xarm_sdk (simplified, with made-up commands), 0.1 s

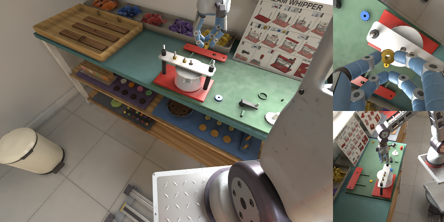R 786 4 230, -4 -1 -100, 3 100 -1, 16, tips 18 -17 147, 18 16 147, -18 5 146, -18 -6 146. Head -5 56. Camera 301 184 534, 55 -5 -83, -9 -100 0
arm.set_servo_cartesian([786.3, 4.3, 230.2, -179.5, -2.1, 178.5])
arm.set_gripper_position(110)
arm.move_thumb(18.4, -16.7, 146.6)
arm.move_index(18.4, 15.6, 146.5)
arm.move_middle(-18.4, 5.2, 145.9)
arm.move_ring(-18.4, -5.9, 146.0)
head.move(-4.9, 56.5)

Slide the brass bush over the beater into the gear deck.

arm.set_servo_cartesian([800.4, 34.5, 217.5, -180.2, -2.6, 186.8])
arm.set_gripper_position(12)
arm.move_thumb(18.4, -7.2, 143.4)
arm.move_index(18.4, 3.1, 141.8)
arm.move_middle(-18.4, -6.3, 140.1)
arm.move_ring(-18.4, 6.0, 140.9)
